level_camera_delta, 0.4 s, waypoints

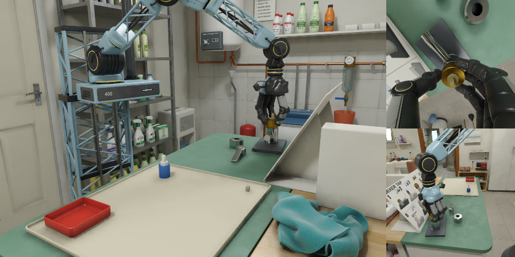R 320 245 1151, 0 100 0, -42 0 91, 43, tips 0 -29 175, 30 18 175, 0 38 178, -30 21 176. Camera 1216, -1 23 97, 100 2 0

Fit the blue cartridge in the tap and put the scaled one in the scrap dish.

R500498504499416500485t500523491i500498499m500477495r500494498
